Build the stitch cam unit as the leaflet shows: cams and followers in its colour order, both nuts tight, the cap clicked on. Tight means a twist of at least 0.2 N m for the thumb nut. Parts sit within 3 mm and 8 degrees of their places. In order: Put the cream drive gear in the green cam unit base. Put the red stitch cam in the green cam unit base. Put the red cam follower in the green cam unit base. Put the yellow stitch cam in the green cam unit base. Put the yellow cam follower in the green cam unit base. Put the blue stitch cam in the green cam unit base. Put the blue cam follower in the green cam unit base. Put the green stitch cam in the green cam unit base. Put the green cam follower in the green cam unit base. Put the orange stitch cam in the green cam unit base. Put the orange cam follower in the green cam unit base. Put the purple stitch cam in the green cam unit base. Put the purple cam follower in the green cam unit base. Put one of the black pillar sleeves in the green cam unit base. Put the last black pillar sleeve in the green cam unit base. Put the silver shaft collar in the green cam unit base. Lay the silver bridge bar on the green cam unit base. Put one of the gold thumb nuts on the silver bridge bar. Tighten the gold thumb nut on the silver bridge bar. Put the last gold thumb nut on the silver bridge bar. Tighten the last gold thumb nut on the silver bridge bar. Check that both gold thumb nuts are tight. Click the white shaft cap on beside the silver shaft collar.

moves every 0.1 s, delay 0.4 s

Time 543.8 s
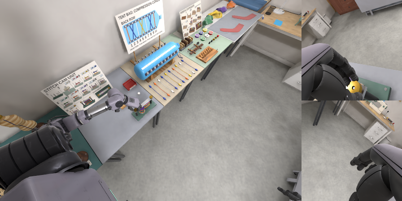C562 R630646213500600501570500571096t515488623i526605624m505606625r484606622l460602603e574612124 L473695335499600500400499494019t515472624i522438625m505438625r488457556l472459551e391631281 E545562

L500500500500519500500
L500500500499519500500
L500500500499520500500
L500501500500520500500
L500501500500519500500
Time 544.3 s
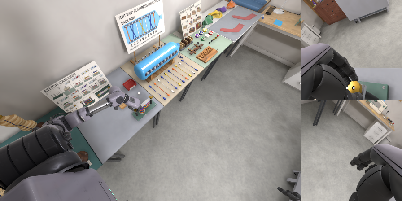C562 R630646213500600500570500571096t515488623i526605624m505606625r484606622l460602603e574612124 L473695335499600500401499515019t515472624i522439625m505438625r488457556l472459551e393631285 E545562

L500500500500519500500
L500500501500519501500
L500501501500519501500
L500501501500519500500
L499500501500519500500
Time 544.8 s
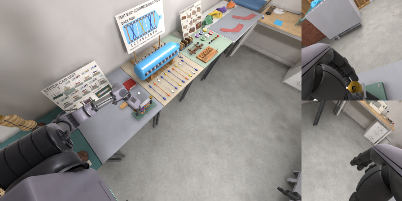C562 R630646213500600500570500571096t515488623i526605624m505606625r484606622l460602603e574612124 L473695335500600500412500547018t515472624i522439625m505438625r488457556l472459551e399633290 E545562

L500500501500519501500
L500501501500520501500
L500501501500518500500
L500500501500511500500
L500500501500505501500
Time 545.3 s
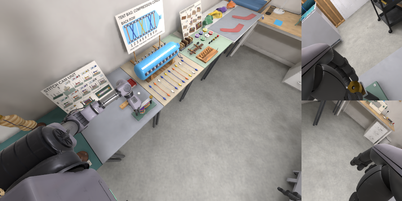C562 R630646213500600500570500571096t515488623i526605624m505606625r484606622l460602603e574612124 L473695335500600500433500574018t515472624i522438625m505438625r488457556l472459551e409636293 E545562

L500501501500501501500
hold
Lt500490498i500505499m500505498
Lt500497499i500502499m500502499
Lt500501500i500499500m500499500
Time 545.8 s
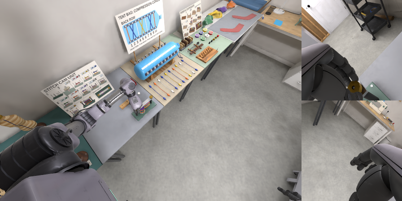C562 R630646213500600500570500571096t515488623i526605624m505606625r484606622l460602603e574612124 L473695335500600500450500587018t516472624i522438625m505438625r488457556l472459551e417639294 E545562

hold
L500500500t500501500
Lt500501500i500499500m500499500
Lt500503500i500497500m500497500
Lt499507500i501491500m500491500r500501503l500501502
Lt499509500i501490500m500490500r500502506l501502505
Lt499506500r500503507l501502506
Lt500502500r500502506l500502505
Lr500501504l500501503
L500500500500498500500r500500503l500500502
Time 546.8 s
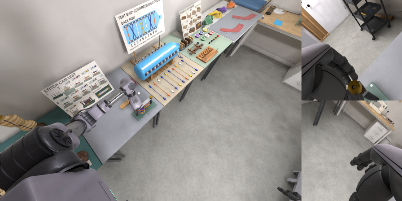C562 R630646213500600501570500571096t515488623i526605624m505606625r484606622l460602603e574612124 L472695336499600500450499586028t516476624i522433625m505433625r488457556l472460551e417639294 E545562

L500501500500491500500
L500501500500482500500l500500501
L499500500500471500500
L499500500500462500500
L499500500500457500500
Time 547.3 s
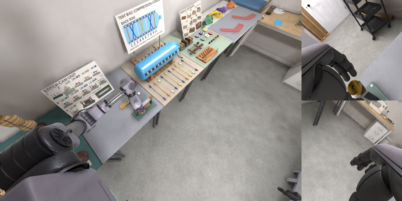C562 R630645213500600501570500571096t515488623i526605624m505606625r484606622l460602603e574612124 L473695336499600500449500586041t515481624i523425625m505425625r489460565l473462558e417639294 E545562

L500500500501457499500
L501499500501456499500
L500499500500456499500
L501500499500456499500
L500500499501456499500
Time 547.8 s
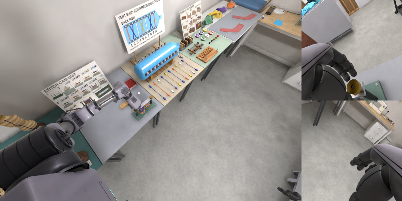C562 R630646213500600501570500571096t515488623i526605624m505606625r484606622l460602603e574612124 L472695336498600499413499548041t515481624i523425625m505425625r489460566l473462559e402634290 E545562

L501500499501456500500
L500500500501456500500
L500501500501455500500
L500500500501456500500
L501500500501456501500
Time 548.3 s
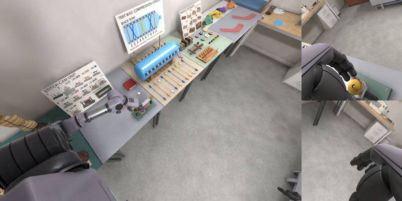C562 R630646213500600501570500571096t515488623i526605624m505606625r484606622l460602603e574612124 L472695336499600498404499473041t515481624i523425625m505425625r489460566l473462559e391633277 E545562

L501500500501457501500
L500500499501455501500
L500500500501456501500
L501500500500455501500
L501500500500456501500
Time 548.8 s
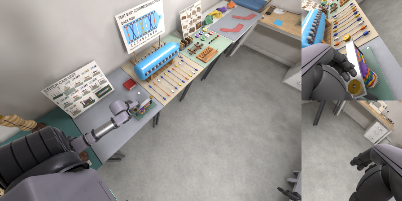C562 R630646213500600501570500571096t515488623i526605624m505606625r484606622l460602603e574612124 L472695336501600498456499410041t515481624i523425625m505425625r489460566l473462559e409647252 E545562

L501500500500456501500
L500500499500456501500
L500500500500456501500
L500500500500457502500
L501499500499465501500
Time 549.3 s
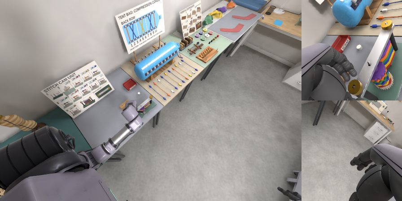C562 R630646213500600501570500571096t515488623i526605624m505606625r484606622l460602603e574612124 L472695335502600499532499405041t515481624i523425625m505425625r489460566l473462559e433652246 E545562

L501499500499473501500t500498500i500502500m500502500
L500500500499485501500t500495500i500505500m500505500
L501500501i500505500m500505500
Lt500496500i499505500m500505500
L500500500500500500500t500496500i499505500m500505500
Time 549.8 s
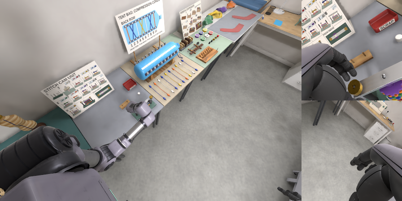C562 R630645213500600501570500571096t515488623i526605624m505606625r484606622l460602603e574612124 L473695335502600500585499447041t515481624i523425625m505425625r489460566l473462559e447653256 E545562

Lt500496500i499505500m500505500
Lt500496500i499506500m500505500
Lt500496500i499506500m500505500
L501500500500501500500t500495500i500501500m500505500
L501500500500506500500t500499499i500503499m500501499
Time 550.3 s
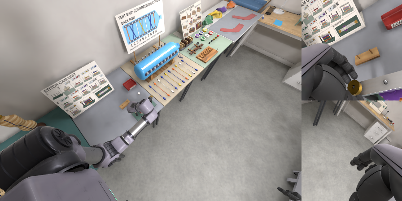C562 R630646213500600501570500571096t515488623i526605624m505606625r484606622l460602603e574612124 L473695336501600500589499455028t515476624i522432625m505432625r489460566l473462559e449653257 E545562

L501500500500513500500t501492498i500506498m500503498r500500499l500500499
L500500500500522500500t501487496i499509497m500506497r500500497l500500497
L500500500500529500500t501488497
L500500500500532500500r500500497l500500498
L501500500500533500500r500500497l500500498
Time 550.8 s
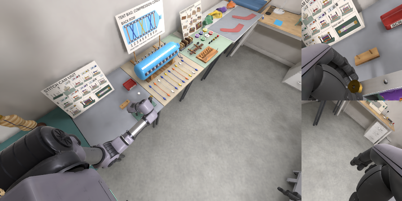C562 R630646213500600501570500571096t515488623i526605624m505606625r484606622l460602603e574612124 L473695335501600500588499452021t515472625i522436626m505437626r489460566l473462559e448653256 E545562

L500500500501533499500t501488497l500500498
L500500500501533499500t501489497r500500497l500500498
L500500500500533499500l500499498
L500500500500532500500t501488497r500499497l500499498
L500500500500533500500t501489497l500499498
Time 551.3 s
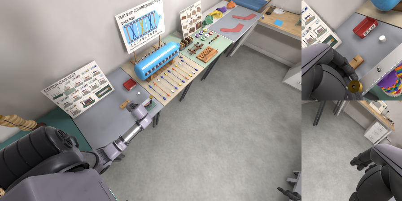C562 R630646213500600501570500571096t515488623i526605624m505606625r484606622l460602603e574612124 L473695336500600499551499414019t515471624i522437625m505438625r489460561l473462556e436653247 E545562

L500500500500533499500r500499498l500499498
L500500500500533499500t501488497r500499498
L500500499500532499500r500499499l500499499
L500500499500532500500t501486496i499509498m500505498r500498499
L500500500500532500500t501488497i499508498
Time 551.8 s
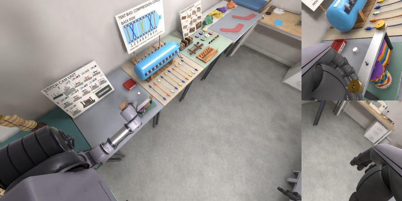C562 R630645213500600501570500571096t515488623i526605624m505606625r484606622l460602603e574612124 L472695336500600499494499400019t515472624i522437625m505438625r488459557l473461552e419650247 E545562

L500500500499533500500t501486496i499509497
L500500500499533499500t501489497i499508497m500504498
L500500500499533499500t501487496m500505498
L500500500500532500500t501485496i499509498
L500500500500532500500t501484495i499510497m500506497
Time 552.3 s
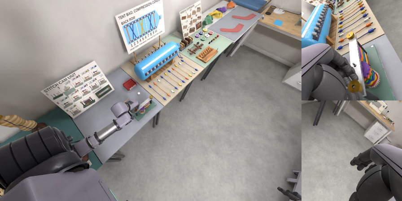C562 R630646213500600501570500571096t515488623i526605624m505606625r484606622l460602603e574612124 L472695336499600500445500416019t515471624i522437626m505438625r488457556l472460551e405645255 E545562

L500500500499532500500
L500500500499533500500m500506498
L500500500499533500500
L500500500499533500500
L500500500499533500500
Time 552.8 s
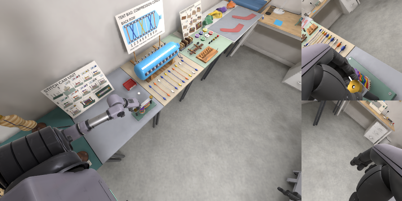C562 R630646213500600501570500571096t515488623i526605624m505606625r484606622l460602603e574612124 L472695336499600500406499465018t515471624i522437625m505439625r488457556l472460551e392634275 E545562

L500500500499533500500
L500500500499532500500
L500500500500533500500
L500500500500533500500
L500500500500533501500
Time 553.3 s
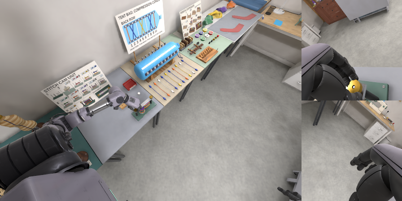C562 R630646213500600500570500571096t515488623i526605624m505606625r484606622l460602603e574612124 L473695336499600500403499522018t515471624i522437625m505439625r488457556l472460551e396631288 E545562

L500500500499532501500
L500500500499526501500
L500500500500519501500
L500500500500511501500
Lt502486496m500505498
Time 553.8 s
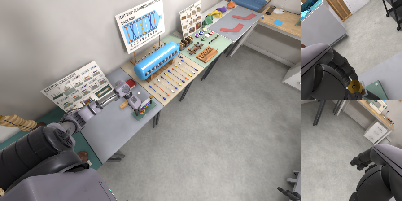C562 R630646213500600500570500571096t515488623i526605624m505606625r484606622l460602603e574612124 L473695336500600501431500572018t515471624i522437625m505439625r488457556l472460551e411637293 E545562

Lt502489498i499508498m500503499
hold
Lt501492498i500506498
L500500500t500497499i500502499m500501499
Lt500500499i500500499m500500499
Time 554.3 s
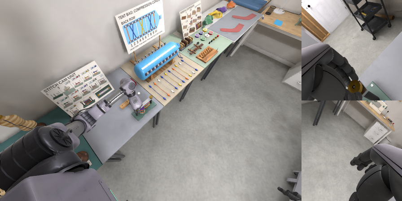C562 R630645213500600501570500571096t515488623i526605624m505606625r484606622l460602603e574612124 L473695336500600500450500586019t515471624i522437625m505439625r488457556l472460551e417639294 E545562

Li500499500m500499500
Lt500501500m500499500
Li500499500m500499500
Lt500503500i500497500m500497500
Lt500506500i501493500m500491500r500501503l500501502
Lt500508500i501491500m500489500r500503506l500501504
Lt500505500r500503506l500501504
Lr500502506l500501505
Lr500500504l500501504
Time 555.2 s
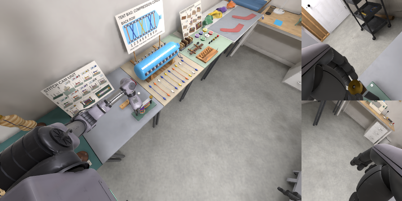C562 R630646213500600501570500571096t515488623i526605624m505606625r484606622l460602603e574612124 L473695336500600500450500586028t515476624i522432625m505433625r488457556l472460552e418639294 E545562

L500500500500499500500r500500503l500501503
L500500500500491500500r500500502
L500500500500482500500l500500501
L499500499500471500500
L500500500500461500500
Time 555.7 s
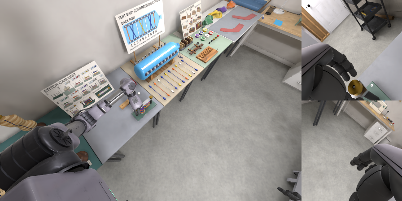C562 R630646213500600501570500571096t515488623i526605624m505606625r484606622l460602603e574612124 L473695336500600500450500586041t515481624i523425625m505425625r489460564l473462558e418639294 E545562

L499500500500457500500
L500500500500456500500
L500500499501456499500
L500500499501456499500
L500500499501456499500
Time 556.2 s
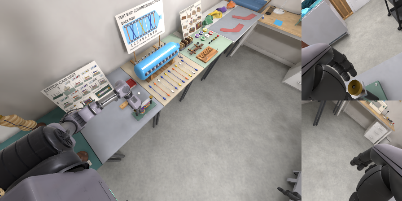C562 R630645213500600501570500571096t515488623i526605624m505606625r484606622l460602603e574612124 L473695336498600500416499555041t515481624i523425625m505425625r489460566l473462559e406635292 E545562

L501500500501456499500
L501500499501456499500
L500500500501456500500
L500500500501455500500
L501500500501456500500
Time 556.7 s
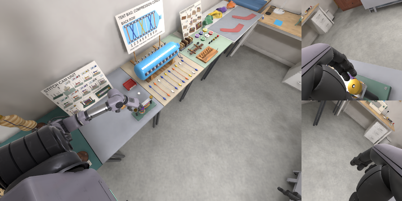C562 R630646213500600501570500571096t515488623i526605624m505606625r484606622l460602603e574612124 L472695336499600499404499474041t515481624i523425625m505425625r489460566l473462559e391633277 E545562

L501500500501456500500
L501500500501456501500
L500501500500455501500
L501500500500456501500
L500500500501456501500
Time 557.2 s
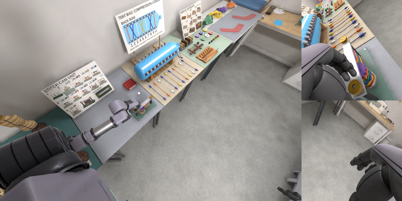C562 R630646213500600501570500571096t515488623i526605624m505606625r484606622l460602603e574612124 L472695336501600499449499414041t515481624i523425625m505425625r489460566l473462559e405645255 E545562

L501500499501456501500
L501500499500456501500
L501499500500455501500
L500499501500456501500
L500500500500457501500
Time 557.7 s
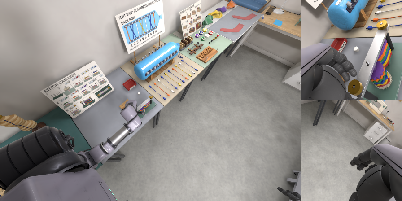C562 R630646213500600500570500571096t515488623i526605624m505606625r484606622l460602603e574612124 L472695335502600499524499403041t515481624i523425625m505425625r489460566l473462559e429652246 E545562

L501499500499465501500
L501499500499474501500
L500500500499485501500
hold
hold
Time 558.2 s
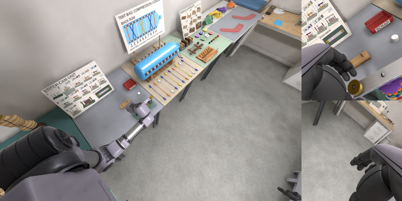C562 R630646213500600501570500571096t515488623i526605624m505606625r484606622l460602603e574612124 L472695335502600501579499439041t515481624i523425625m505425625r489460566l473462559e444653252 E545562

L501500500500500500500t500499500i500502500m500501500
Lt500496500i500505500m500504500
hold
Lt500496500i500505500m500504500
Lt500497500i500505500m500504500
Lt500497500i500505500m500504500
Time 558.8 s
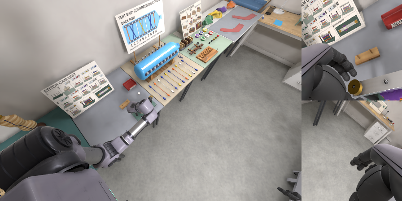C562 R630646213500600501570500571096t515488623i526605624m505606625r484606622l460602603e574612124 L473695335501600500589499455041t515481624i523426625m505425625r489460566l473462559e449653257 E545562

Lt500497500i500505500m500504500
Lt500497500i500501500m500504500
Lt500497500m500504500
Lt500497500m500504500
Lt500497500m500499500
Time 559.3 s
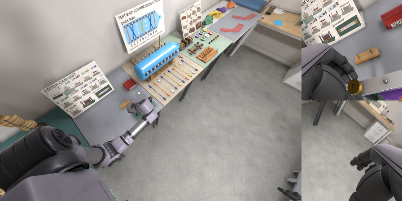C562 R630646213500600501570500571096t515488623i526605624m505606625r484606622l460602603e574612124 L473695335501600500589499455027t515475624i522434626m505432625r489460566l473462559e449653257 E545562

Lt500496500m500499500
Lt500498499i500503499m500502499
Lt501493498i500506498m500507498r500500498l500500498
Lr500500497
Lt501491498i500506499l500500497
Lt501490498r500500497
Lr500500497l500500498
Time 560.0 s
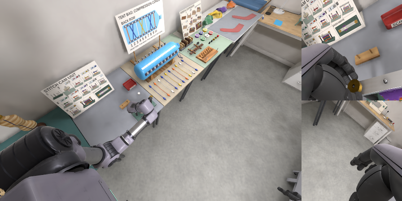C562 R630646213500600501570500571096t515488623i526605624m505606625r484606622l460602603e574612124 L473695335501600500589499455021t515471624i522434625m505435625r489460566l473462559e449653257 E545562

Lm500505498l500500498
Li500506498r500500497l500500498
L500500500500501500500
L500500500500506500500r500499497l500499498
L500500500500513500500
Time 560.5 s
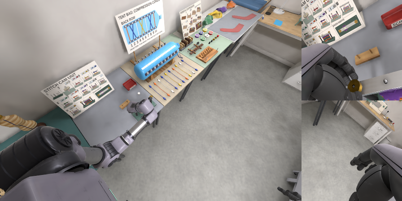C562 R630646213500600501570500571096t515488623i526605624m505606625r484606622l460602603e574612124 L473695335501600500589499455019t515470624i522435625m505437625r489460561l473462556e449653257 E545562

L500500500500522500500
L499500500500529500500r500499499l500499498
L500500500500532500500
L500500500501532500500t500489497r500499499
L500500500501533499500t500488496i499507498m500506498r500499499l500499499
L500500500500533499500t500490497i500506498m500505498
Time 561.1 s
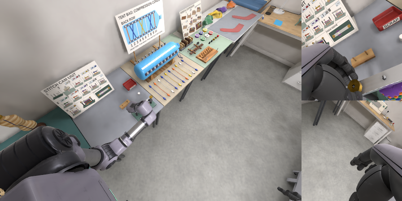C562 R630646213500600501570500571096t515488623i526605624m505606625r484606622l460602603e574612124 L473695335501600500580499440019t516470624i522435625m505437625r488459557l473461553e446653254 E545562

L500500500500532500500t500490497
L500500500500533500500t501488497i499507499m500506498
L500500500500533499500t500489497i500506499m500505498
L500500500500532499500
L500500500500532499500t501489497
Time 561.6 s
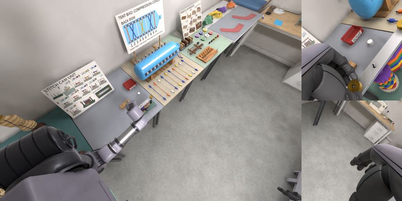C562 R630646213500600501570500571096t515488623i526605624m505606625r484606622l460602603e574612124 L472695335501600499534499406019t515470624i522435625m505437625r488457556l472460550e433652246 E545562

L500500500500533500500t501488496i500507498m500506498
L500500500500532500500t501489497i500506498m500505498
L500500501500532499500t501487496m500506498
L500500500500532499500t501489497m500505498
L500500500500533500500t501487496
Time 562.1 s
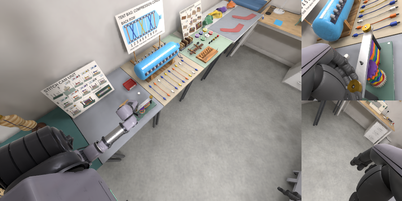C562 R630646213500600501570500571096t515488623i526605624m505606625r484606622l460602603e574612124 L472695335500600499472499404019t515470624i522436625m505437625r488457556l472460550e412648250 E545562

L500500500499533500500t501485496i499507498m500506498
L500500500499533500500
L500500500499533499500
L500500500499532499500
L500500501499532500500t502487496i500506498
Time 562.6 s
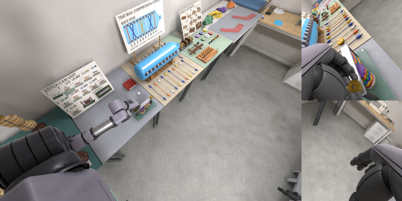C562 R630646213500600501570500571096t515488623i526605624m505606625r484606622l460602603e574612124 L472695336499600500424499435019t515471624i522436625m505437625r488457556l472460550e396639265 E545562

L501500501500533500500t502486496i499507498
L501500501500533500500t501485495
L501500500499533500500
L501500500499533500500
L501500500499532500500
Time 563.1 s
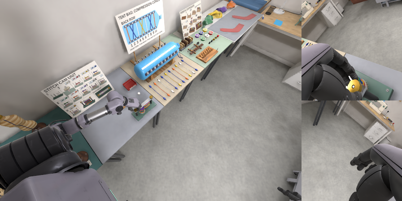C562 R630646213500600500570500571096t515488623i526605624m505606625r484606622l460602603e574612124 L472695336499600500401499488019t515470624i522436625m505438625r488457556l472460550e392631281 E545562

L501500500499533500500
L501500500499533500500
L500500500500533501500
L500500500500531501500
L501500500500526501500
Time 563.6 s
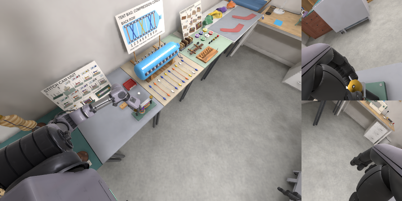C562 R630646213500600500570500571096t515488623i526605624m505606625r484606622l460602603e574612124 L473695336499600500408499539018t516470624i522436625m505438625r488457556l472460550e398632289 E545562

L501500500499520501500
L501500500499511501500
L501500500500504501500
hold
Lt499491498i500505499m500504499
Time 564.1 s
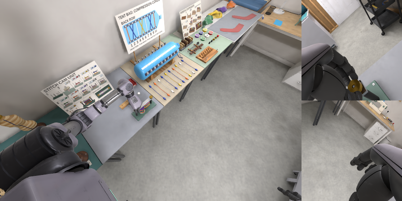C562 R630646213500600500570500571096t515488623i526605624m505606625r484606622l460602603e574612124 L473695336500600501441500581018t516470624i522435625m505438625r488457556l472460550e414638293 E545562

Lt499493498i500504499m500503499
Lt500497500i500502500m500501500
Lt500499500i500500499m500500499
Lt500500499i500499500m500499500
Lt500500499m500499500
Lt500501499i500499500m500499500
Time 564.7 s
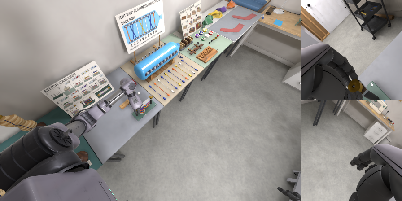C562 R630646213500600501570500571096t515488623i526605624m505606625r484606622l460602603e574612124 L473695336499600500449499586020t516471624i522435625m505437625r488457556l472460550e418639294 E545562

Lt500503500i500497500m500496500
Lt500507501i501493500m500491500r500501503l500501503
Lt499508501i501493500m500490500r500502506l501502505
Lr500502508l501503506
Ll500501505
Li500499500r500500504l500500504
L500500500500499500500r500500502
L500500500500492500500
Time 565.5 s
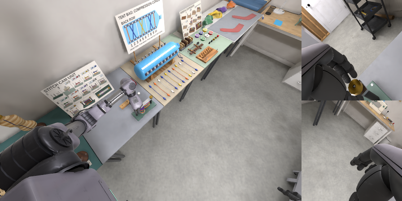C562 R630646213500600501570500571096t515488623i526605624m505606625r484606622l460602603e574612124 L473695336499600500449499586035t516478624i523428625m505428625r488459559l473461553e418639294 E545562

L499500500500482500500r500500501
L499500500500470500500
L499500500500461500500
L500500500500458500500
L500500499500456499500
